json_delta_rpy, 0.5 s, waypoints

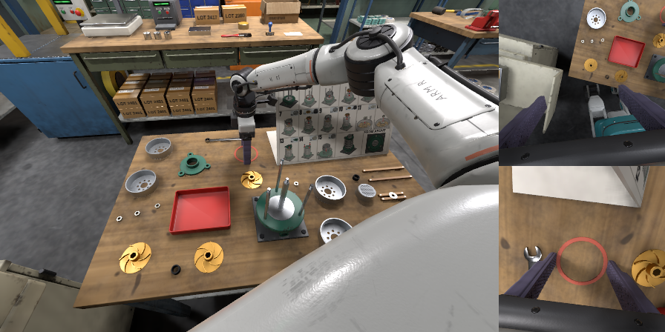R 585 -265 12, 0 0 -100, -92 38 0, 89. L 396 192 462, 0 0 -100, 0 -100 0, 128. Base. Head -29 49. Camera 138 -37 503, 58 -32 -75, -48 -88 0

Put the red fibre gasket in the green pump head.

{"right": {"position": {"x": 0.1, "y": -0.5, "z": 19.1}, "grip": 0.68}, "left": {"position": {"x": 0.2, "y": -0.1, "z": 0.0}}, "base": {"forward": -0.2, "left": 0.0, "turn_left": 0.0}}
